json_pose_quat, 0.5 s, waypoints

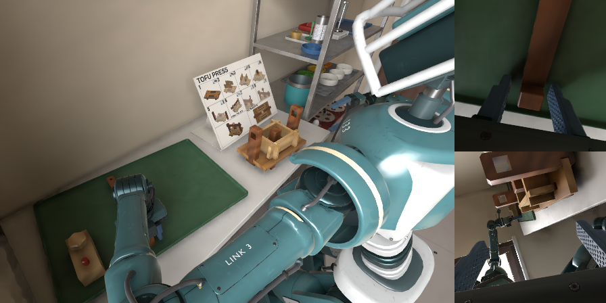R 317 -302 961, 27 91 -31, -6 -31 -95, 110. L 328 472 842, 0 0 -100, 5 -100 0, 46. Base. Camera -54 525 1448, 59 -48 -64, -61 -79 3
{"right": {"position": [0.317, -0.302, 0.961], "rotation": [0.578, -0.804, 0.107, -0.093], "gripper": 0.110}, "left": {"position": [0.328, 0.472, 0.842], "rotation": [0.001, 1.000, 0.024, -0.002], "gripper": 0.046}, "base": [0.000, 0.000, 0.000]}

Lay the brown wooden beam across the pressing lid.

{"right": {"rotation": [0.578, -0.804, 0.107, -0.094]}, "left": {"position": [0.328, 0.472, 0.838], "gripper": 0.006}}
